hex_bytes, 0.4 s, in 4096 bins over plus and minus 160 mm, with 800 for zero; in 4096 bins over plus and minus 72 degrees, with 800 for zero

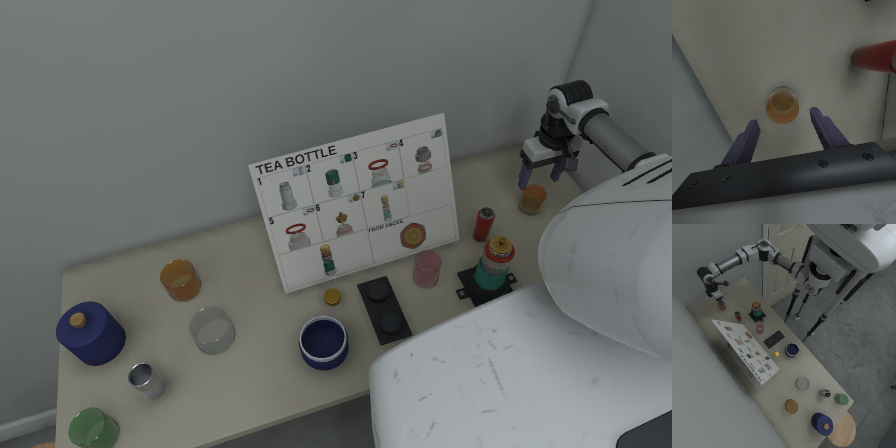R 412 853 764, 0 100 0, -96 0 -27, 70. Base. Camera 951, -5 79 61, 100 6 0

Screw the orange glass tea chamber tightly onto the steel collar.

7E87FA8AC7F87FE7E85C2800800800
